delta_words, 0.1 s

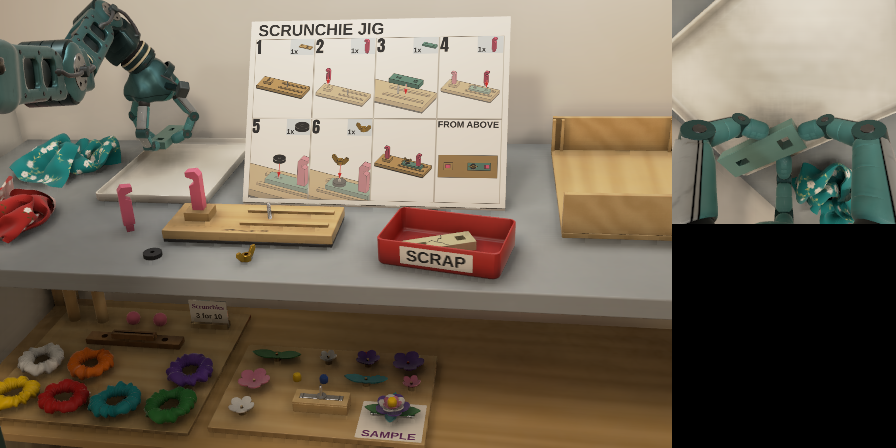R -352 501 1422, 0 100 0, -95 0 -31, 37, tips 0 -27 136, 22 13 136, -24 14 136. Camera 541, -3 43 90, 100 6 0

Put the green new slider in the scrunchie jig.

R up 21 close 15t500503498i499498500m503495498
